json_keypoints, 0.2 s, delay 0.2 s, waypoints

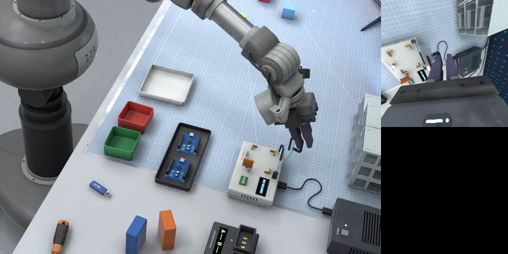R 788 -217 881, 45 -1 -89, 89 -2 45, 14. Camera 711 -1258 1862, -13 70 -70, 96 27 9
{"arm": {"points": [734.1, -215.8, 988.4, 772.7, -216.4, 873.5, 802.8, -216.9, 888.6]}}

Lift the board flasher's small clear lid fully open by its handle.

{"arm": {"points": [723.6, -216.1, 1010.9, 762.4, -216.8, 896.1, 792.5, -217.3, 911.2]}}
